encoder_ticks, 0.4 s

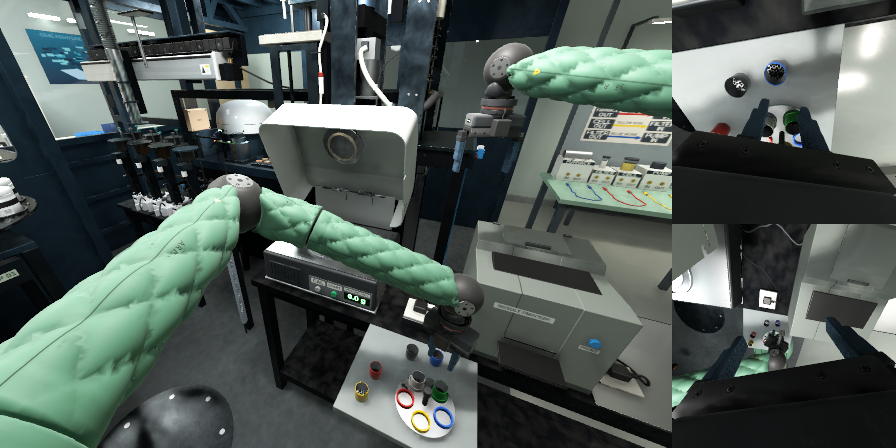R joints 122 50 -106 93 -69 97 -138, 792 -333 1244, 0 0 -100, 0 -100 0, 110. L joints 95 1 -111 102 90 -69 55, 571 -245 825, 0 0 -100, -70 -71 0, 41. Torso joints 635. Base. Head 2 28. Camera 148 0 1424, 88 3 -47, 4 -100 0
3439,2615,837,3108,1259,3157,475,110,3124,2065,787,3213,3073,1263,2678,41,635,0,0,2048,2073,2366

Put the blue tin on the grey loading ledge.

3439,2615,837,3108,1259,3157,475,110,3119,2065,798,3171,3082,1256,2525,50,634,0,0,2048,2073,2366
